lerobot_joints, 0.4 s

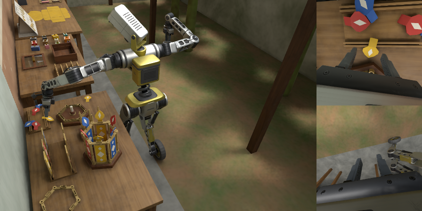R joints 57 83 -31 106 94 -116 -62, 345 -436 296, 0 0 -100, -100 9 0, 39. L joints 71 122 -105 97 80 -56 -129, 101 672 76, -8 24 -97, 94 -31 -15, 64. Torso joints 374. Base. Camera -1370 711 1233, 65 -42 -63, -50 -86 5
{"right_j1.pos": 57.2, "right_j2.pos": 83.0, "right_j3.pos": -31.2, "right_j4.pos": 106.5, "right_j5.pos": 94.0, "right_j6.pos": -116.1, "right_j7.pos": -62.4, "right_grip.pos": 35, "left_j1.pos": 70.7, "left_j2.pos": 122.2, "left_j3.pos": -105.4, "left_j4.pos": 96.5, "left_j5.pos": 80.4, "left_j6.pos": -55.7, "left_j7.pos": -128.6, "left_grip.pos": 58, "t1.pos": 374.3, "forward.pos": 0.0, "left.pos": 0.0, "turn_left.pos": 0.0}

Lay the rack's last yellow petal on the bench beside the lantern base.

{"right_j1.pos": 57.2, "right_j2.pos": 82.9, "right_j3.pos": -31.2, "right_j4.pos": 106.4, "right_j5.pos": 94.0, "right_j6.pos": -116.2, "right_j7.pos": -62.4, "right_grip.pos": 35, "left_j1.pos": 70.6, "left_j2.pos": 121.5, "left_j3.pos": -108.1, "left_j4.pos": 97.2, "left_j5.pos": 78.1, "left_j6.pos": -52.6, "left_j7.pos": -125.8, "left_grip.pos": 61, "t1.pos": 374.3, "forward.pos": 0.0, "left.pos": 0.0, "turn_left.pos": 0.0}
